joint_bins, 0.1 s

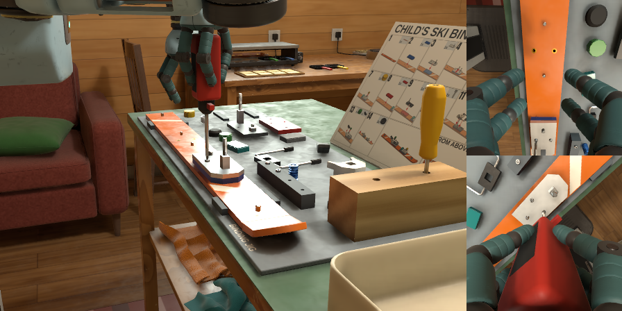R joints 88 43 -75 130 -83 102 41, 336 -136 1010, 1 1 -100, -70 -72 -1, 16, tips 19 -17 129, 19 16 129, -19 18 129, -19 -19 130. L joints 86 39 -88 125 -93 90 86, 354 59 944, 0 0 -100, 100 0 0, 40, tips 19 28 131, 19 -28 131, -19 -28 131, -19 28 131. Torso joints 681. Base. Camera 89 -955 1140, 32 90 -30, 94 -34 0

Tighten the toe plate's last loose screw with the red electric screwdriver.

128 128 128 128 128 128 128 3 128 128 128 128 128 128 128 128 128 128 128 128 128 128 128 128 128 128 128 92 128 128 128 128 128 128 128 128 128 128 128 128 128 128 128 128
